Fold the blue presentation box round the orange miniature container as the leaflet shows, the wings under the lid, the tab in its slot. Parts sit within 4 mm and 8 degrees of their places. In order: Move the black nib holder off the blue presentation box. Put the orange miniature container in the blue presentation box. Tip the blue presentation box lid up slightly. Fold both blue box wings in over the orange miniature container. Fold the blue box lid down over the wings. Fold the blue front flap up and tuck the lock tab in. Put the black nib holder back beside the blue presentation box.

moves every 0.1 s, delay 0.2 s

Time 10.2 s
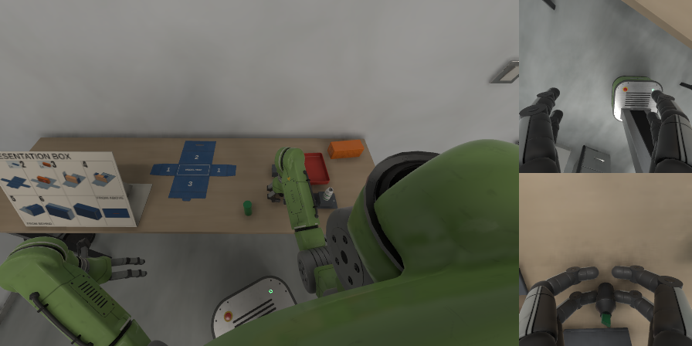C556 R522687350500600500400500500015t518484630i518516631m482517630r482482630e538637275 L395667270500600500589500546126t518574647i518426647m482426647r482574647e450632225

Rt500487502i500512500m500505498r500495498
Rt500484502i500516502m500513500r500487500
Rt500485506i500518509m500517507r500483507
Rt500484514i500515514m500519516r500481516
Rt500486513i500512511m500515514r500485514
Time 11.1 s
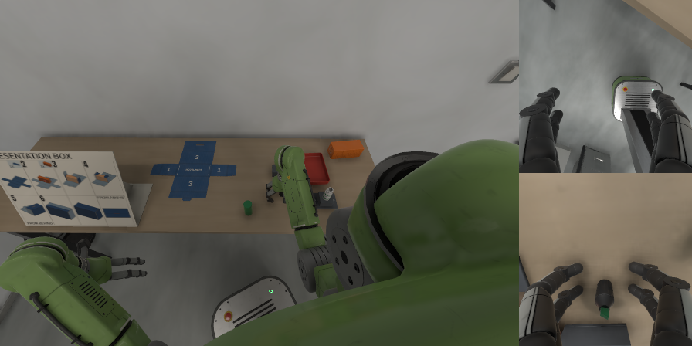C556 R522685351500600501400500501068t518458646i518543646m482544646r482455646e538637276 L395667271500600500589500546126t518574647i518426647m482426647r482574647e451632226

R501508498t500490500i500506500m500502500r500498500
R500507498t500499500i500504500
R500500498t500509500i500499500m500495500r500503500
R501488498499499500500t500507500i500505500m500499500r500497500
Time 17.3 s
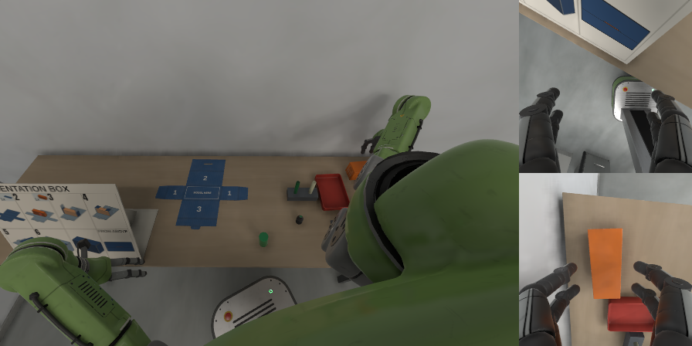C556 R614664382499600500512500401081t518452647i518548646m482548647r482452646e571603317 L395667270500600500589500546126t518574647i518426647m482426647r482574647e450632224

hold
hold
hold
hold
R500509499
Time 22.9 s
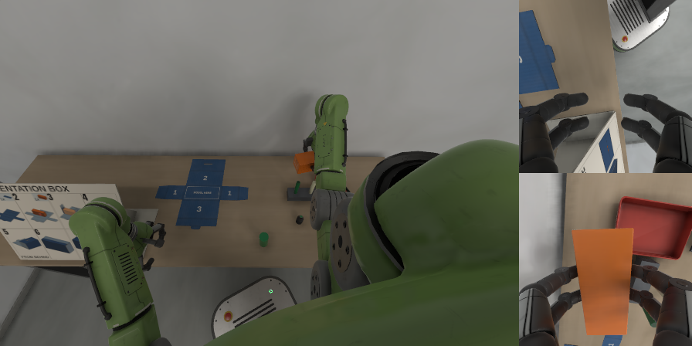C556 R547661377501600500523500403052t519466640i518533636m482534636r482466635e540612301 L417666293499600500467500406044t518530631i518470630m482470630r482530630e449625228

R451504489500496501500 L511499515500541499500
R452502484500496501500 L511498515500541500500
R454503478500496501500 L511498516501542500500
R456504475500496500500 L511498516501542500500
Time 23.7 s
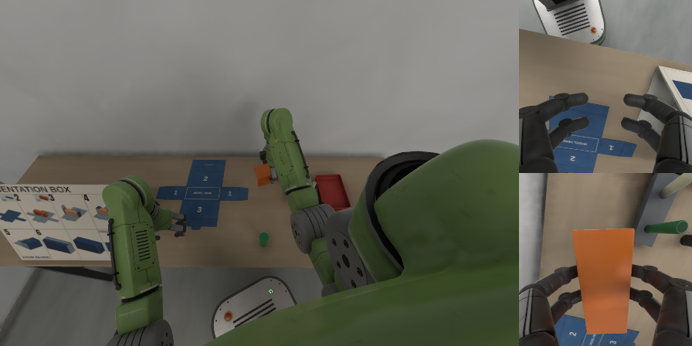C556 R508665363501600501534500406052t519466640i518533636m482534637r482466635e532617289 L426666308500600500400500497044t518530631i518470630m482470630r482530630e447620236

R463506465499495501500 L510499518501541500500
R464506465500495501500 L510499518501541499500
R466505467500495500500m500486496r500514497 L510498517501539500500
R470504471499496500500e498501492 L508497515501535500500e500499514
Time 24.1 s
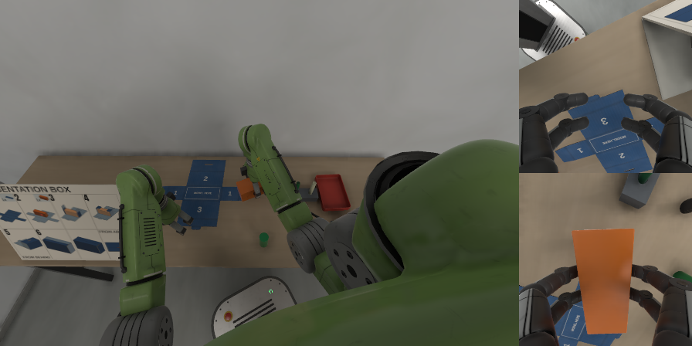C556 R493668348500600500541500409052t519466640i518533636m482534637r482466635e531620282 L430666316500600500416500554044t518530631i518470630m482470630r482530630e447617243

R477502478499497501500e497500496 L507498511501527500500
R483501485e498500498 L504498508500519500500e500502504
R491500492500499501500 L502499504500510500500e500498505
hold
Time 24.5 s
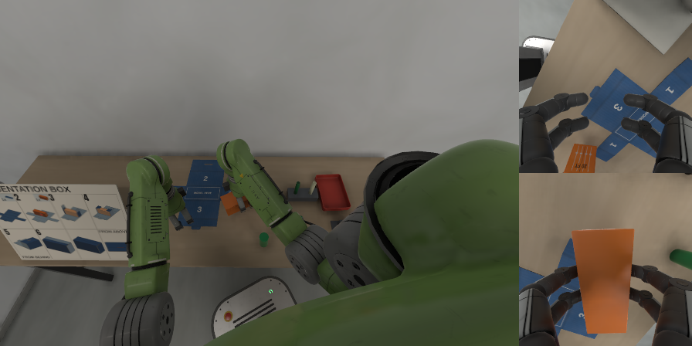C556 R481669338500600500545500411052t519466640i518533636m482534637r482466636e530620279 L433665322500600500449500586044t518530631i518470630m482470630r482530630e447616248

hold
R501499499
hold
Ri500487497m500487497
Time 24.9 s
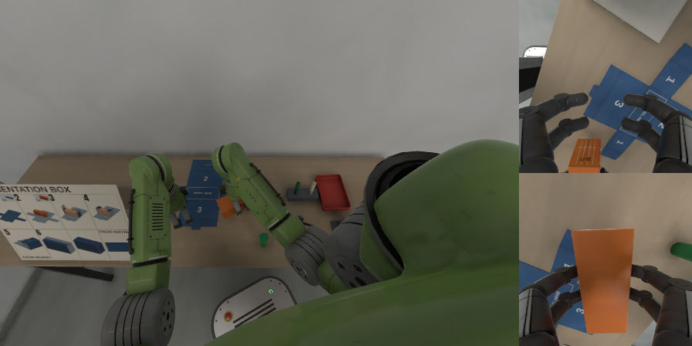C556 R480670336500600500546500411052t519466640i518533636m482534637r482466636e530620279 L433666322500600500454500589044t518530631i518470630m482470630r482530630e447616248

hold
L501498498
hold
L500499499
L500500499
hold
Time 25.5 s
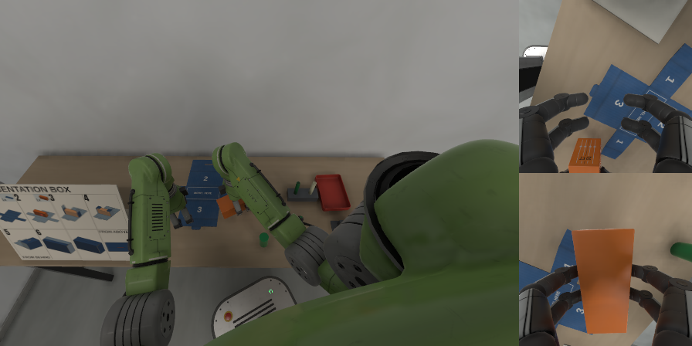C556 R480670336500600500546500411052t519466640i518534636m482534637r482466636e530620279 L433665322500600500454500589044t518530631i518470630m482470630r482530630e447616248

B501502496
B503508486
B507516471
B510525456
B514532443
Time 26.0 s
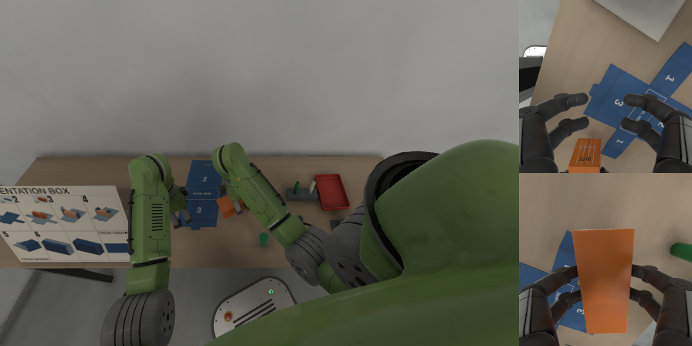C556 R479670336500600500546500411052t519466640i518534636m482534637r482466636e528620279 L433665322500600500454500589044t518530631i518470630m482470630r482530630e445616248

B516537434
B518540428
B518540426
B518539428
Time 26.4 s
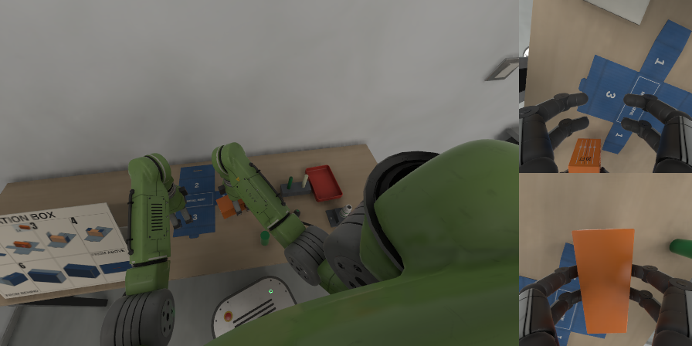C556 R480670337500600500546500411052t519466640i518534636m482534637r482466636e529620279 L433665323500600500454500589044t518530631i518470630m482470630r482530630e445616250

B516536434
B514531444
B510524456
B507516471
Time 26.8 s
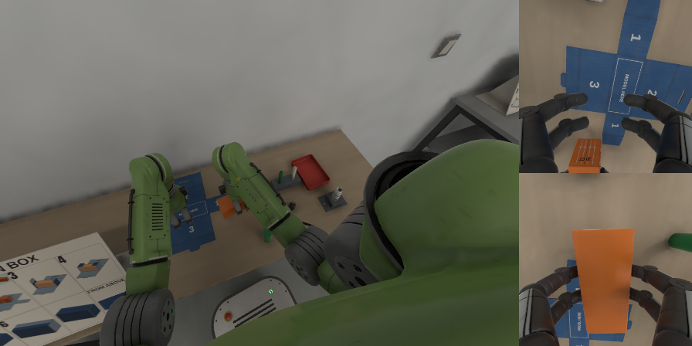C556 R480670336500600500546500411052t519466640i518534636m482534637r482466636e530620279 L433665322500600500454500589044t518530631i518470630m482470630r482530630e446616249

B503507486
hold
hold
hold
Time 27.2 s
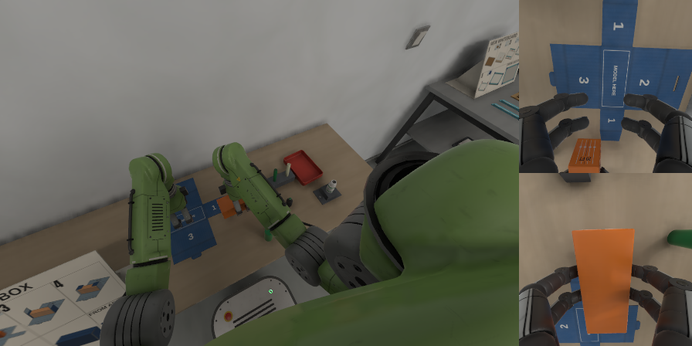C556 R481670336500600500546500411052t519466640i518534636m482534637r482466636e532620279 L434665322500600500454500589044t518530631i518470630m482470630r482530630e448616248

hold
hold
L490503501
L481506503
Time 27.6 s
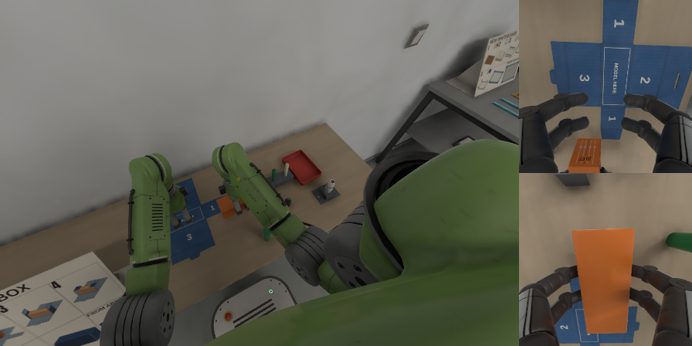C556 R480670336500600500546500411052t519466640i518534636m482534637r482466636e530620279 L433665322500600500454500589044t518530631i518470630m482470630r482530630e446616248

L471510506
L463514507
L456517509
L453518509501501500500
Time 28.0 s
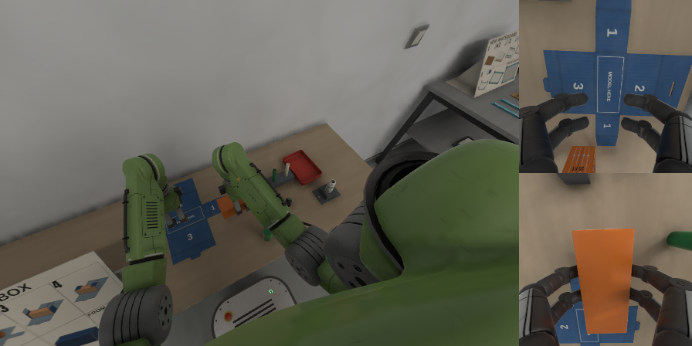C556 R480670336500600500546500411052t519466640i518534636m482534637r482466636e530620279 L424669324500600499454501589044t518530631i518470630m482470630r482530630e443617252

L455519509
L459520508
L467522506
L475523504
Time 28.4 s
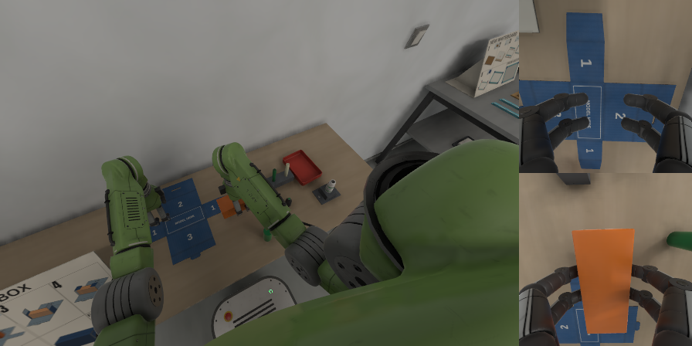C556 R480670336500600500546500411052t519466640i518534636m482534637r482466636e530620279 L405677328501600499455501589044t518530631i518470630m482470630r482530630e435618259

L483521502
L488517501
L494510500
hold
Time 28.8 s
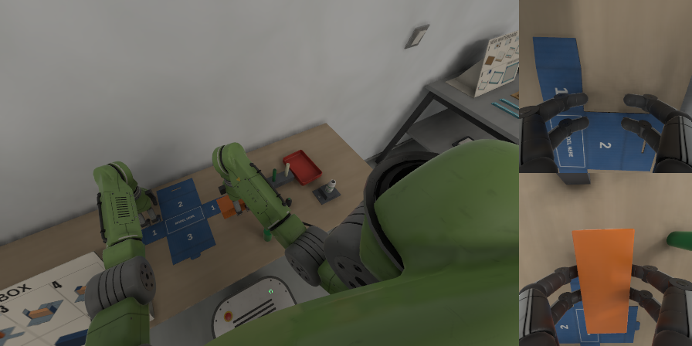C556 R480670336500600500546500411052t519466640i518534636m482534637r482466636e530620279 L395686330501600499455501589044t518530631i518470630m482470630r482530630e431620262

hold
hold
hold
hold
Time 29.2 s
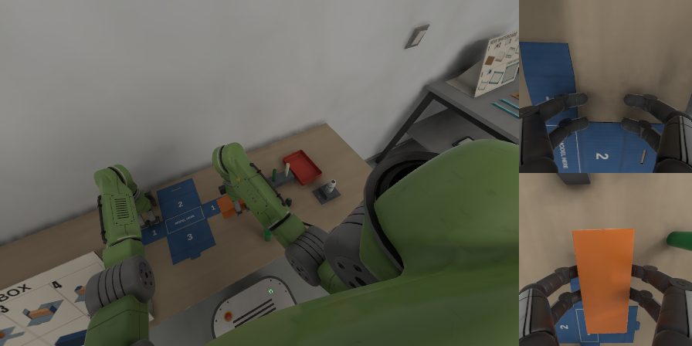C556 R480670336500600500546500411052t519466640i518534636m482534637r482466636e530620279 L394688330501600500455500589044t518530631i518470630m482470630r482530630e431620262

L502499500
hold
hold
hold
L500501499500501501500
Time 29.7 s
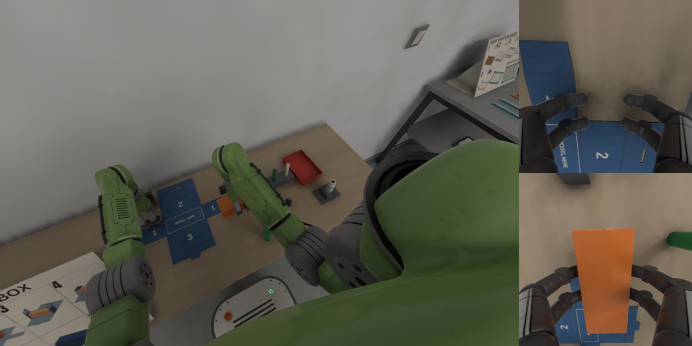C556 R480670336500600500546500411052t519466640i518534636m482534637r482466636e530620279 L395688330500600500455500589044t518530631i518470630m482470630r482530630e431620262

L501504499
L501505499
L501505499
L500504499
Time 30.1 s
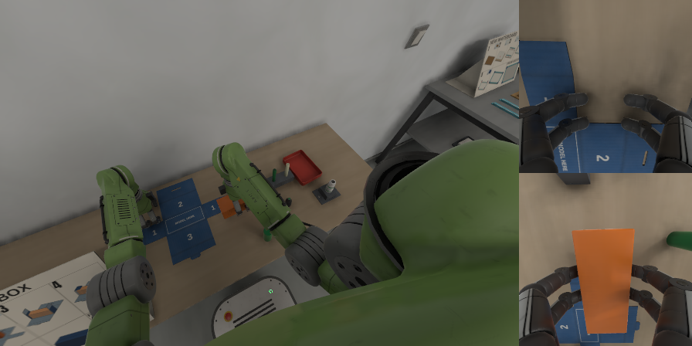C556 R480670336500600500546500411052t519466640i518534636m482534637r482466636e530620279 L395690330500600500456500590044t518530631i518470630m482470630r482530630e431621262

L500503499
L500503499
hold
hold
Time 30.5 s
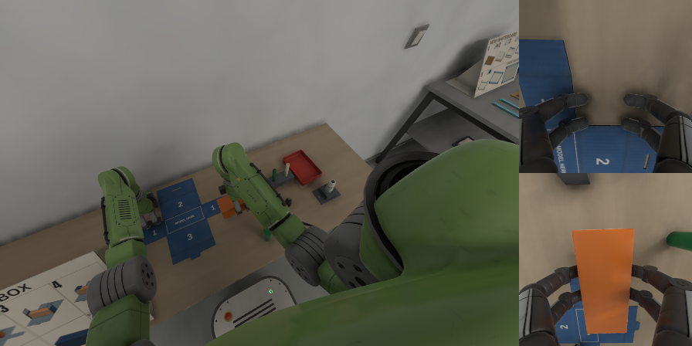C556 R480670336500600500546500411052t519466640i518534636m482534637r482466636e530620279 L394691330500600500456500590044t518530631i518470630m482470630r482530630e431621262

L504503497
L508504496
L514503495499500499500i500500501m500500501
L519503495r500500501
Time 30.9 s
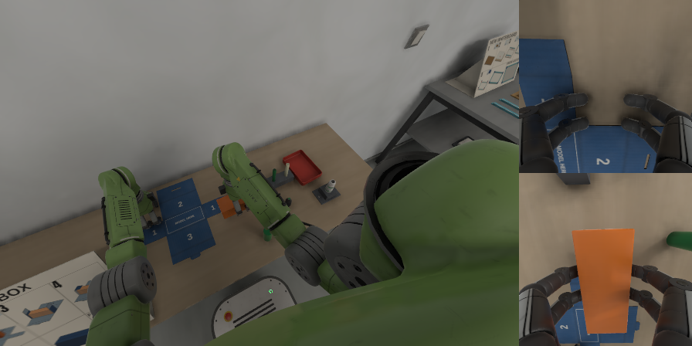C556 R480670336500600500546500411052t519466640i518534636m482534637r482466636e530620279 L396691330500600500455499590043t518530631i518471630m482471630r482530630e432622262

L522503496m500499502
L525503497
L527503497i500498502m500498502r500501502
L527503497
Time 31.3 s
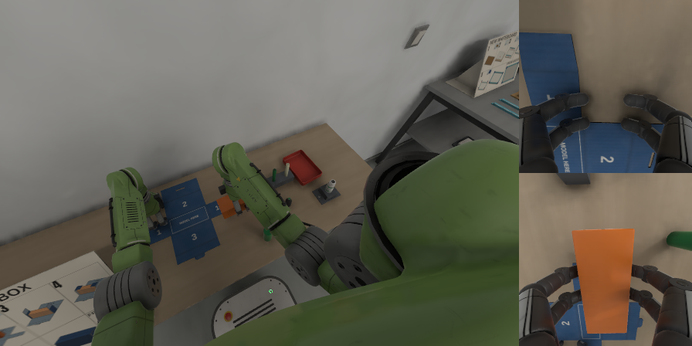C556 R480670336500600500546500411052t519466640i518534636m482534637r482466636e530620279 L403690329500600500456500590043t518530630i518471630m482471630r482530630e435623259

L527504497
Rm500486496r500514497 L528505497
L528505496i500498501m500497501
L527505496
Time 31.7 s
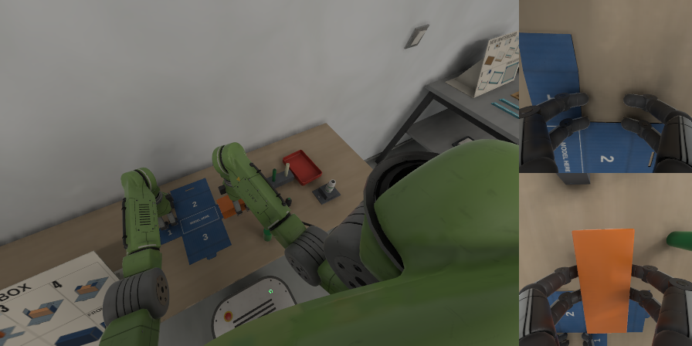C556 R480670336500600500546500411052t519466640i518534636m482534637r482466636e530620279 L414690329500600500456500590043t518530630i518471631m482471631r482530631e440624257

L523505496
L518505496
L511505496i500497501
hold
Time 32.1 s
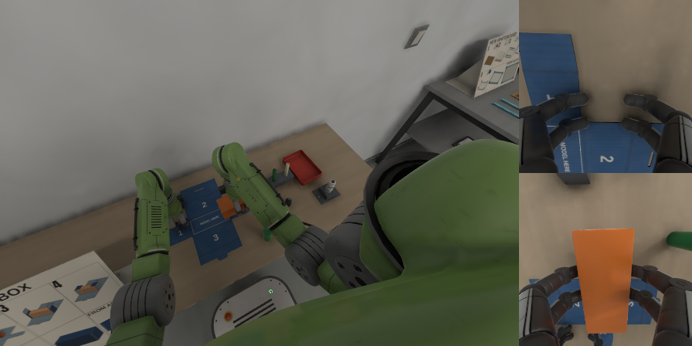C556 R480670336500600500546500411052t519466640i518534636m482534637r482466636e530620279 L422690329500600500455500590043t518530630i518471631m482470631r482530631e443625255

hold
hold
R491500495 L501497498
R479502491 L499488500
R466503486500501500500 L489479507i500499500m500499500
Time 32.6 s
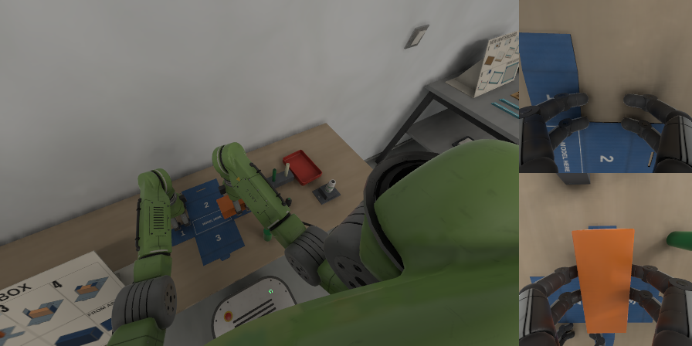C556 R480670336500600500546500411052t519466640i518534636m482534637r482466636e530621279 L423690329500600500456500590044t518530630i518470631m482470631r482530631e443625255

R458505483 L480476513i500501499m500501499r500499499
R455509482500501500500 L475477517i500502499
R458513483500501501500 L475480518
R469514486 L480484514m500501500
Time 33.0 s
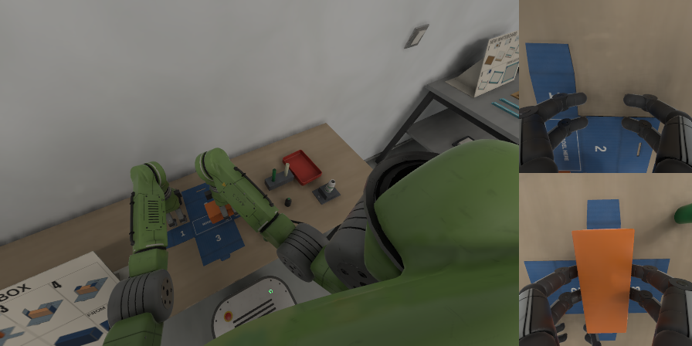C556 R465672330501600500545500411052t519466640i518534636m482534637r482466636e522622282 L418682332501600499456501590045t518530631i518469631m482469631r482530631e439621260

R481512490 L487488509
R492506494 L494493504
R498501497 Le498496502
R501499499
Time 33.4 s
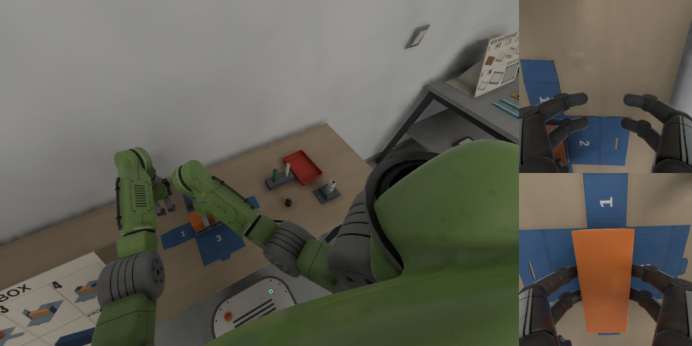C556 R453678325500600500544500410052t519466640i518534636m482534637r482466636e518624283 L411677338501600499456501590044t518530631i518470631m482470631r482530631e437616266

hold
hold
hold
hold
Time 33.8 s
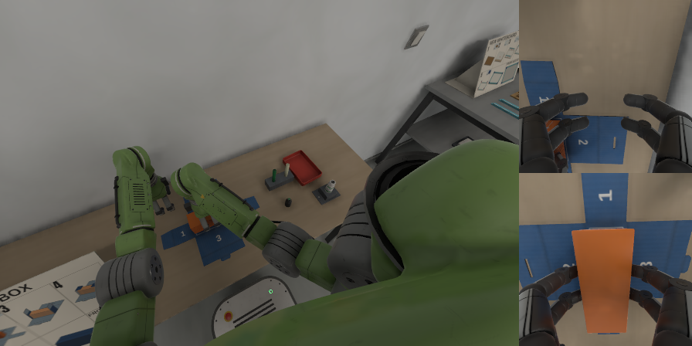C556 R453679325500600500544500410052t519466640i518534636m482534637r482466636e517625283 L410677338501600499456501590044t518530631i518470631m482470631r482530631e436616266

R502499500
hold
hold
R501499499
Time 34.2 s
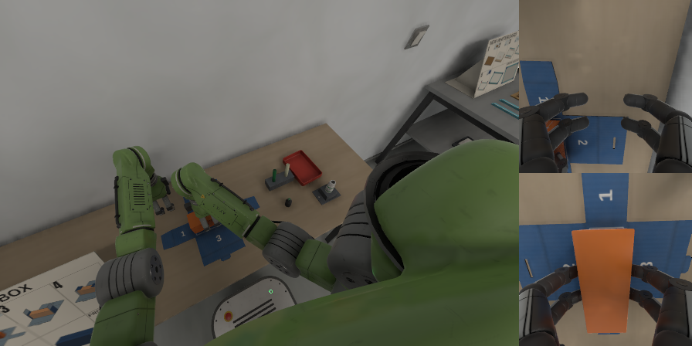C556 R453679325500600500544500410052t519466640i518534636m482534637r482466636e518625283 L410677338501600499456501590044t518530631i518470631m482470631r482530631e436616266

hold
R501501498
R502505497
R503507497
R502506498
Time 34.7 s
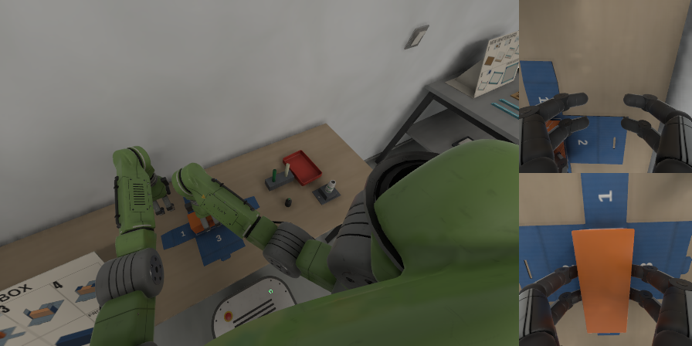C556 R454680325500600500544500410052t519466640i518534636m482534637r482466636e518625283 L410677338501600499456501590044t518530631i518470631m482470631r482530631e436616266

R501503500
R501502500
hold
hold
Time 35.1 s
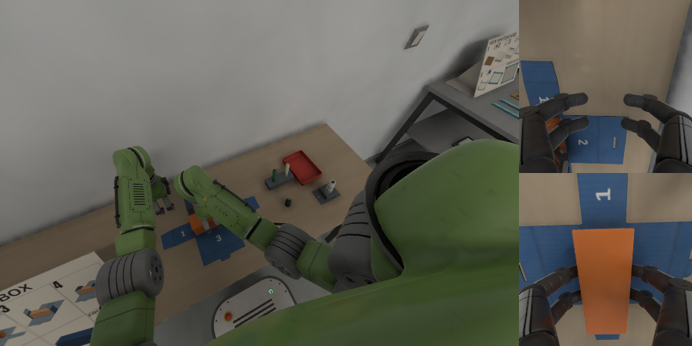C556 R454681325499600500544500410052t519466640i518534636m482534637r482466636e518626283 L410677338500600499456501590044t518530631i518470631m482470631r482530631e436616266

R500499500500500500500
hold
hold
hold
hold
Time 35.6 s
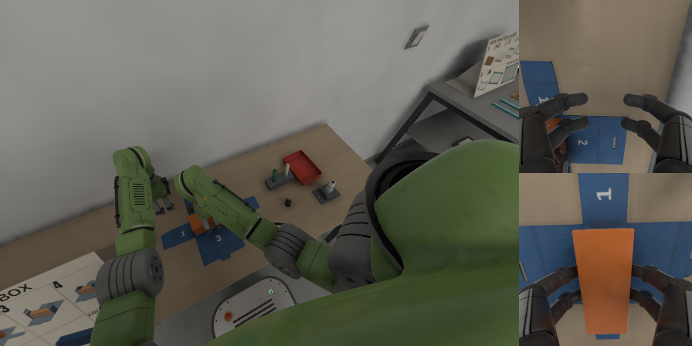C556 R454681325499600500544500410052t519466640i518534636m482534637r482466636e518626282 L410677338501600499456501590044t518530631i518470631m482470631r482530631e436616266

R501500499t500507498i500491499m500490498r500510498
Rt500502500i500497500m500497500r500503500
Rt500499501i500500501m500500501r500500501
Rt500499501i500501502m500501502r500499502
Rt500498503i500502503m500502503r500499503
Rt500499503i500502504m500502504r500498504
Rt500494507i500506508m500506508r500494509
Rt500494505i500506507
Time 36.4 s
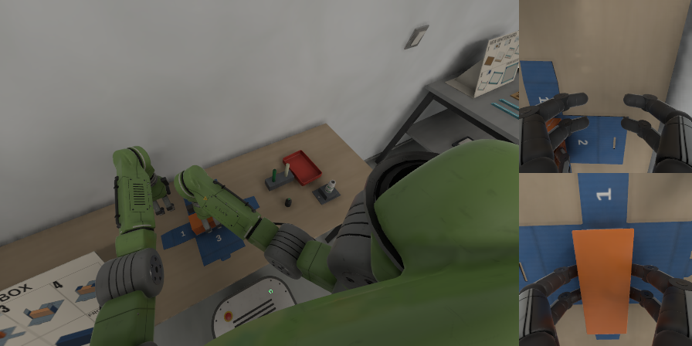C556 R454681325499600500544500410057t519463642i518536639m482537640r482464639e518626282 L410677338501600499456501590044t518530631i518470631m482470631r482530631e436616266

Rt500495502m500504504r500496504
Ri500502501m500502501
Rt500499499r500499500
hold
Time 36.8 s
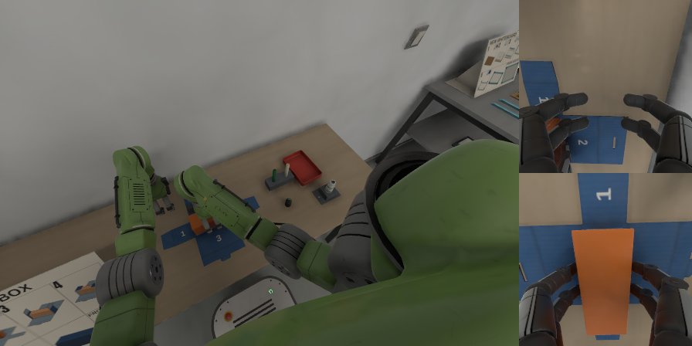C556 R454681325499600500544500410070t519457647i518543647m482543647r482457647e518626282 L410677338501600499456501590044t518530631i518470631m482470631r482530631e436616266

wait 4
R501498499
R502491499
R502481498500501499500
R502469498
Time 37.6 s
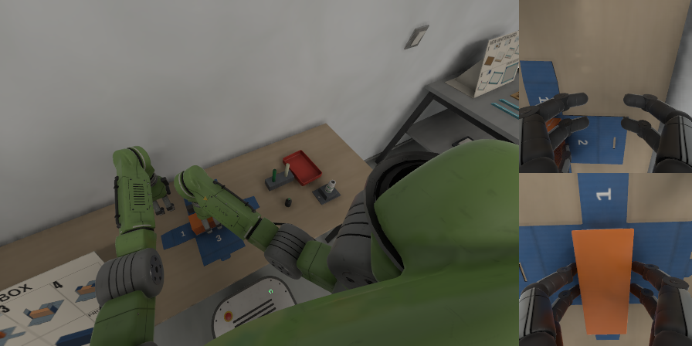C556 R454681325499600500544500410071t519456647i518544647m482543647r482457647e519626282 L410677338501600499456501590044t518530631i518470631m482470631r482530631e436616266

R502464495499505500500
R505472490497517501500
R508485486496528502500
R511494483495533502500
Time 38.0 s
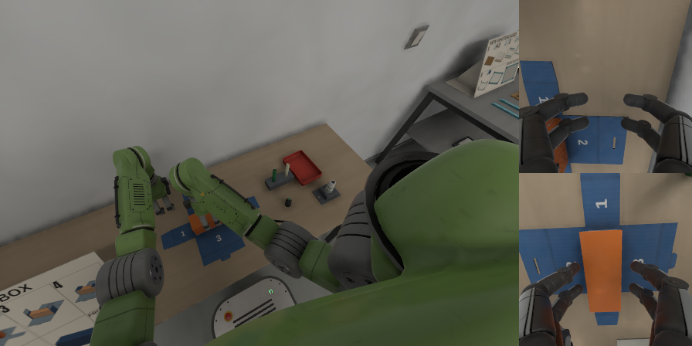C556 R455668323499600499539500408072t519456647i518544647m482544647r482457647e519621282 L410677338501600499456501590044t518530631i518470631m482470631r482530631e436616266

R511497483494534502500
R511499482494534502500
R511500482494534502500 L502500501
R511499481494534503500 L509501506499501500500
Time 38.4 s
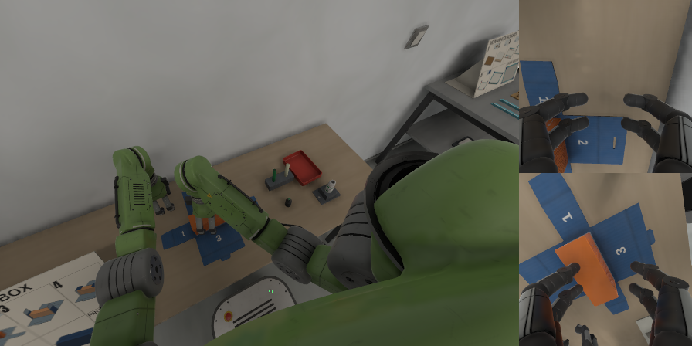C556 R458666317494600494492493401072t519456647i518544647m482544647r482457647e525625278 L410677338501600499456501590044t518530631i518470631m482470631r482530631e436616266

R510500482494534503500 L518501513498501499500
R509502483494534502500 L529503521496500498500
R506506485493533503500 L536504526495500497500
R498515489491532505500 L540504529495500497500
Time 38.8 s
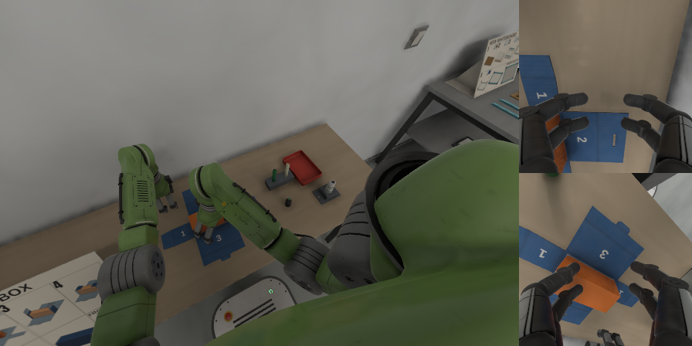C556 R463666309486599491446485417072t519456647i518544647m482544647r482457647e532631274 L415678342502600497456503590044t518530631i518470631m482470631r482530631e437615272

R490524494489529507500 L540504529495500498500
R488530499490521506500e506514497 L535508527497500498500
R490532503493513505500 L529512523498500498500
R494528503497507503500 L522513516
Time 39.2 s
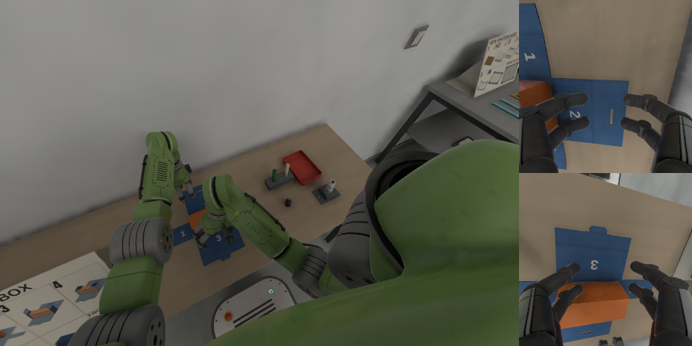C556 R460673305474596487418471450072t519456647i518544647m482544647r482457647e536638271 L431680354505599488457513589044t518530631i518470631m482470631r482530631e441608287

R498519503 L515510511
R500510501 L508506504
Rr500499500
Rt500498500
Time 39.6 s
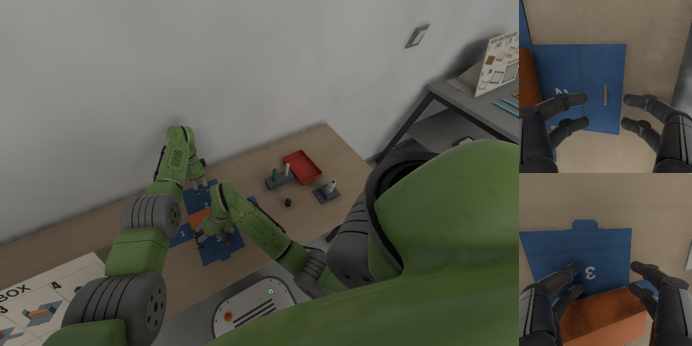C556 R458682307470594485415466460070t519457646i518544647m482544647r482458646e537640270 L439685361506599486457515589044t518530631i518470631m482470631r482530631e443604294

Rr500497500
Rt500497500 L499500500
Rt499498499i500500499m500500499r500498499
R500504499500499501500t500504493i500494492m500494492r500504492 L499500499
